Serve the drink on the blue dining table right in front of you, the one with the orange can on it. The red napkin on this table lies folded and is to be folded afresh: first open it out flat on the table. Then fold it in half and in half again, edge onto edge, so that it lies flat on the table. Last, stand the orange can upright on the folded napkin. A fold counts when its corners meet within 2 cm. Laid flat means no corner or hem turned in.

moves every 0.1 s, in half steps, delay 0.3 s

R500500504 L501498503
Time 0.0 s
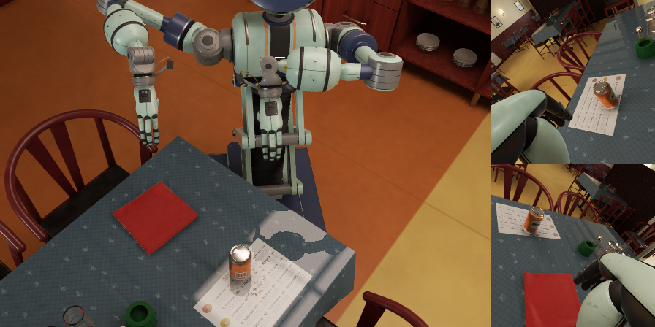C550 R431782519500600500510500400096t515488623i521606624m504606625r487607622e392735621 L517773496500600501489499599096t515512623i521394624m504394625r487393622e596726527

hold
R498498504i501500500r500489501
Ri502500500m501500500r500458494
Ri502500500m502500500r502437467
Rm502500500r503450448
Rr502478458
Rr501496480
Rr500499493
Ri500498501r500500494
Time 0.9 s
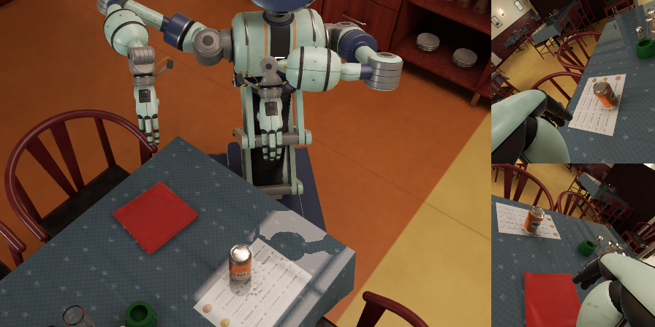C550 R431782519500600500510500400096t515488623i523606624m506606625r490540575e392735620 L517773496500600501489499599096t515512623i521394624m504394625r487393622e596726527

R491506484500496500500t500504501i500493501m500496500r500501496
R479516455500488500500t500507501i500490501m500493500
R474526436500482500500t500510501i501489500m500490500
R474530431500482500500t500510501i501490500m500489500
R479530434500482500500t500510500i500490500m500489500
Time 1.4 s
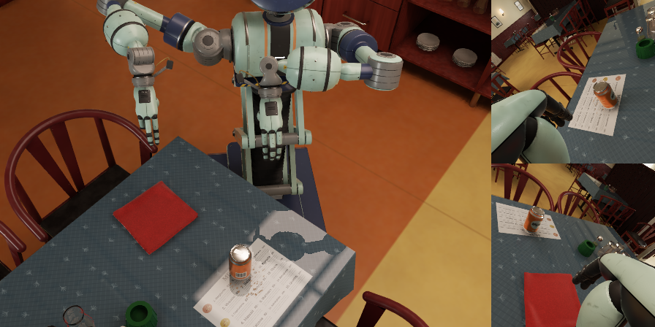C550 R429783514500600500514500401094t515492624i523598626m506603625r490540566e390736615 L517773496500600501489499599096t515512623i521394624m504394625r487393622e596726527

R482530438499482502500t500511500i500490500m500489500
R485532440499482502500t500511500i500489500m500489500
R487536440500484500500t500511500i500489500m500489500
R489538441500484500500t500511500i500489500m500489500
R492538443499482502500t500510500i500489500m500489500
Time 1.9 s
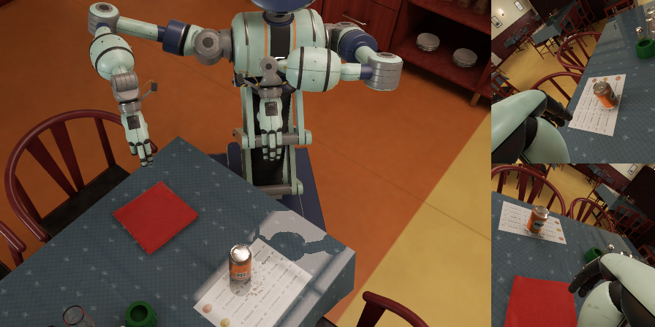C550 R424792495499600501531501405060t515508625i524582626m506585625r490540566e385745596 L517773496500600501489499599096t515512623i521394624m504394625r487393622e596726527

R495538447499482502500t500510500i500495500m500489500
R496540448499482502500t500508500i500496500m500495500
R498542449500482500500t500503500m500496500
R500542450500482500500m500499500
R501544453500484500500t500505499i500497499m500496499r500500499
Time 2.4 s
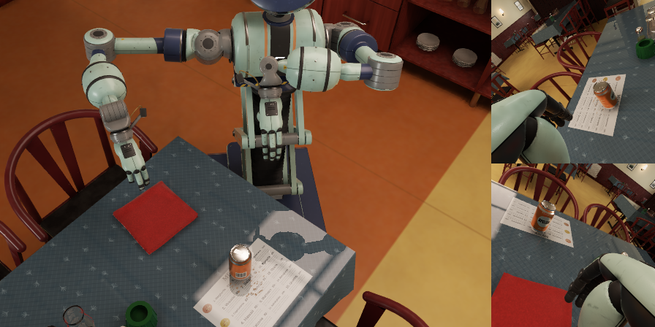C550 R422802481499600502545502411032t515522625i524569626m506569625r490540566e385757579 L517773496500600501489499599096t515512623i521394624m504394625r487393622e596726527

R504544455499484502500t500502500i500500499m500499500r500500499
R508546456499486502500i500501500r500499500
R511546456497490501500m500501500r500500501
R515550460500494500500
R518554462500494500500
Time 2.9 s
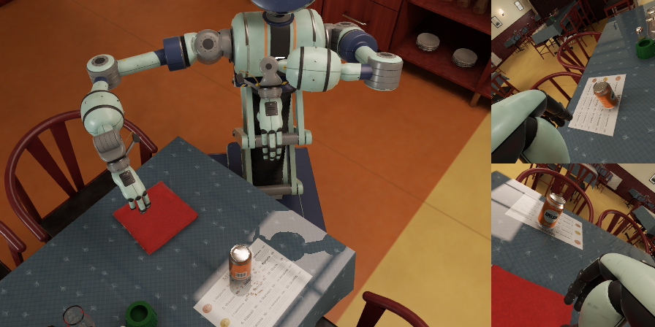C550 R422814467498600502559503419024t515527624i524566625m506566625r490540565e389770564 L517773496500600501489499599096t515512623i521394624m504394625r487393622e596726527

R522558464499492502500
R525558466499492502500e544540440
R521542477
R509516491
hold
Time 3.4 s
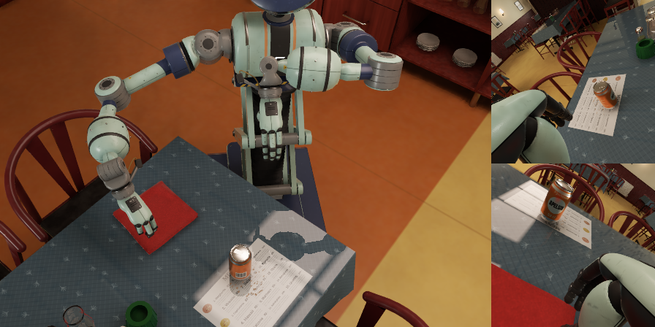C550 R427830455498600503565504424026t515526625i524568625m506567625r490540567e397781551 L517773496500600501489499599096t515512623i521394624m504394625r487393622e596726527

hold
hold
hold
hold
hold
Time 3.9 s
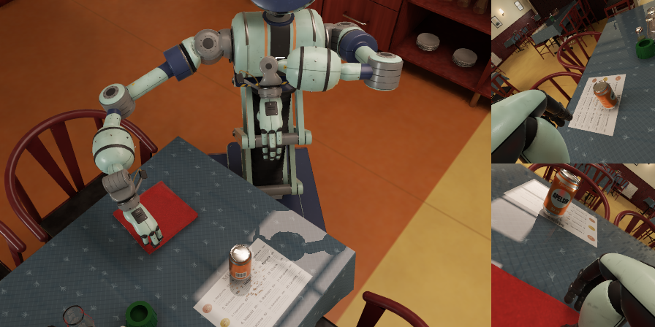C550 R429834453498600503566503425026t515526625i524568625m506567625r490540567e398782550 L517773496500600501489499599096t515512623i521394624m504394625r487393622e596726527

R499496506
hold
hold
R502500501
R504510497
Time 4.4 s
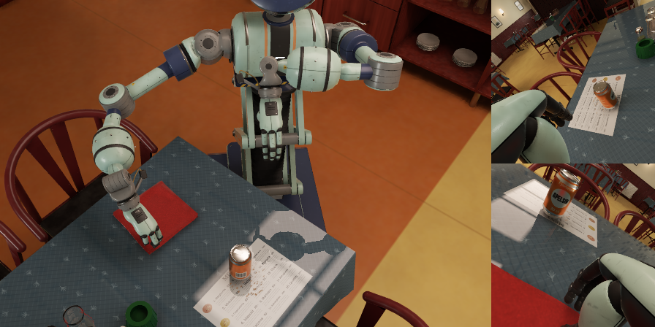C550 R429833453498600502566503425026t515526625i524568625m506567625r490540567e398781550 L517773496500600501489499599096t515512623i521394624m504394625r487393622e596726527

R505518496498498499500
R505522498
R503518499
R502510501
hold
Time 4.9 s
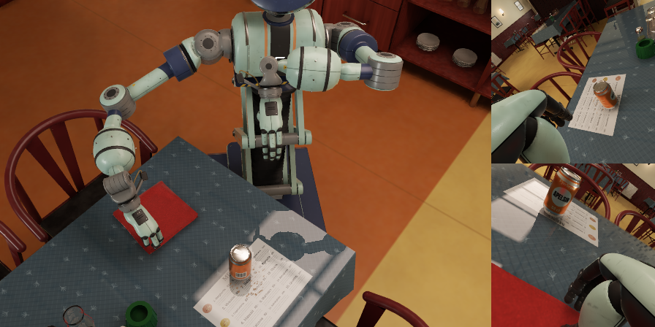C550 R430837452498600502566503425026t515526625i524568625m506567625r490540567e399783549 L517773496500600501489499599096t515512623i521394624m504394625r487393622e596726527

hold
hold
R500502504
R500504504
R498506504
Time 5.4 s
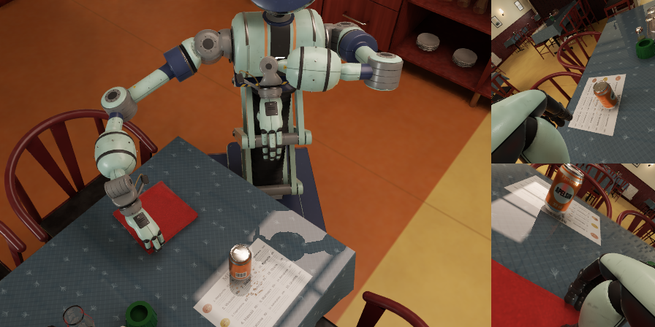C550 R430838451498600502566503425026t515526625i524568625m506567625r490540567e399784549 L517773496500600501489499599096t515512623i521394624m504394625r487393622e596726527

R499506502
R500508504
R500510504
Rm501501501
hold
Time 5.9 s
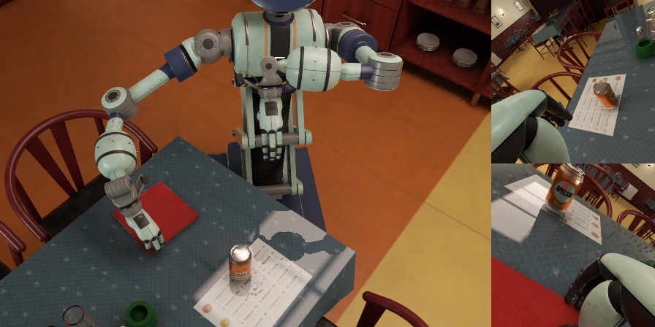C550 R430839451498600502566502425026t515526625i524567625m506567625r490540567e400784549 L517773496500600501489499599096t515512623i521394624m504394625r487393622e596726527

hold
hold
R500508504504500502500
hold
Rt500501499
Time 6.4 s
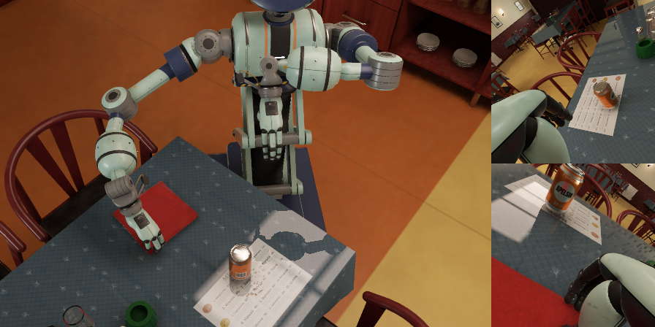C550 R430839451498600501566502425026t515526625i524567625m507567625r490540567e400784549 L517773496500600501489499599096t515512623i521394624m504394625r487393622e596726527

R498510504m499502501
hold
Rm499503501
Rt500500501m500503501
hold
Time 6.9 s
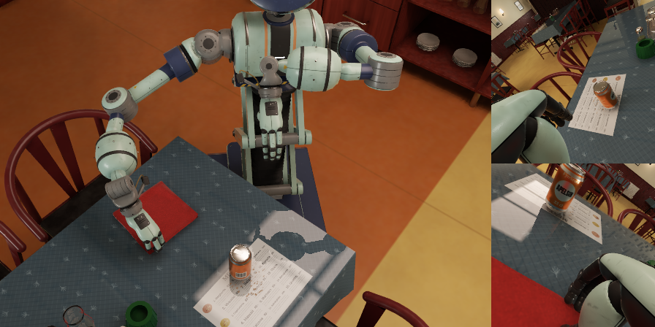C550 R430839451498600502566503425025t515527624i524567625m506566625r490540567e400784548 L517773496500600501489499599096t515512623i521394624m504394625r487393622e596726527

Ri500501501
R499510506500500500500t500499500
hold
hold
Ri500502500m501503501
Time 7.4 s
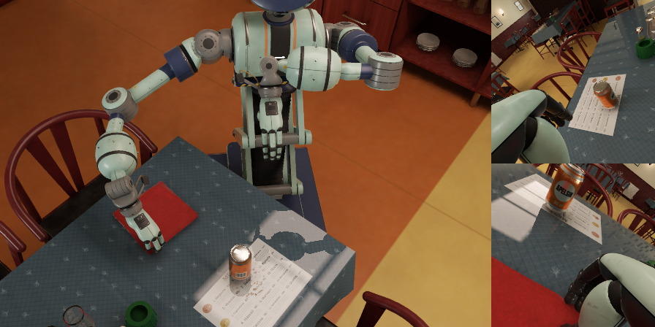C550 R430839451498600502566503425025t515527625i524566625m506567625r490540567e400784549 L517773496500600501489499599096t515512623i521394624m504394625r487393622e596726527

hold
hold
R498498504
R497498505503502499500
R497502505
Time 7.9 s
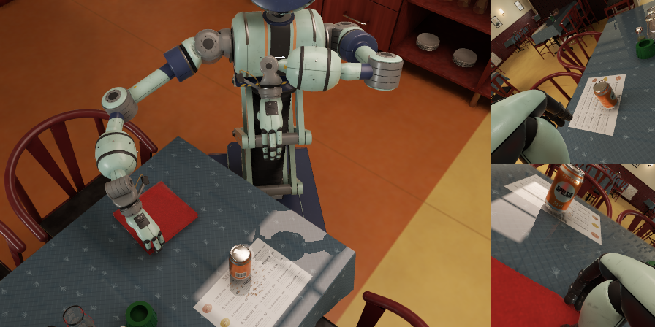C550 R430839451498600502566502425025t515527624i523567625m507568625r490540567e400785549 L517773496500600501489499599096t515512623i521394624m504394625r487393622e596726527

Ri500499500m500501501
Rm499500501
R497504505
Rm500499500
hold
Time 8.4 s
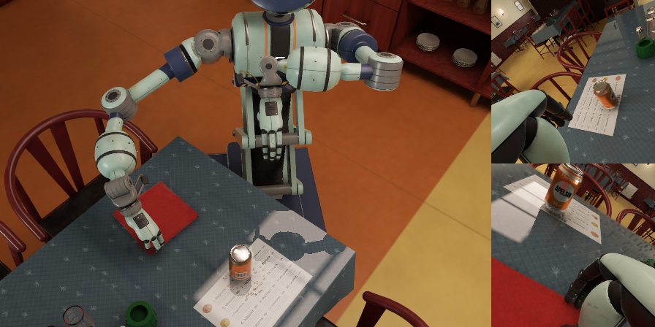C550 R430839452499600502566503425027t515526624i524568626m507569626r490540567e400784549 L517773496500600501489499599096t515512623i521394624m504394625r487393622e596726527

hold
hold
R500506504
R500508504
hold
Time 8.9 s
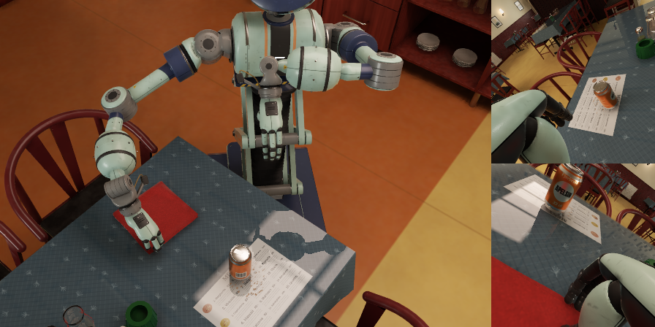C550 R430839452499600502566503425026t515526624i524567626m507568625r490540567e399784549 L517773496500600501489499599096t515512623i521394624m504394625r487393622e596726527

hold
hold
R498510504t500501500m499500501
hold
hold
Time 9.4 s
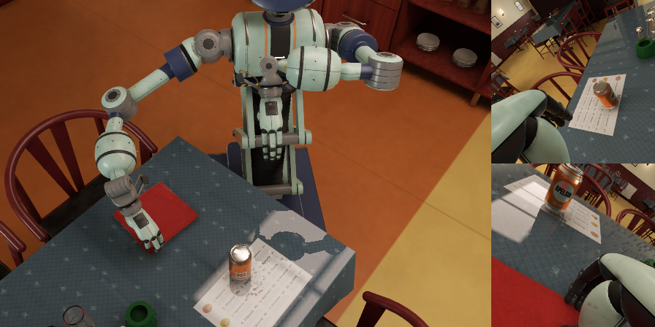C550 R430839452499600502566502425026t515526624i524567625m507567625r490540567e399784549 L517773496500600501489499599096t515512623i521394624m504394625r487393622e596726527

hold
Rm500502501
Ri501501500
Rm501503501
hold
